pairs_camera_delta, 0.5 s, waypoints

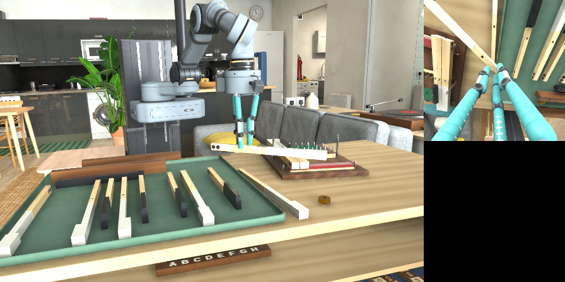R 88 4 885, 4 98 21, -44 21 -87, 20. Base. Camera 303, -4 -98 -21

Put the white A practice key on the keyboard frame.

position x=+11 y=-8 z=+9 rotation rx=-0.9 ry=-21.4 rz=-4.9 grip=-9 | base forward=+0 left=+0 turn_left=+0.0
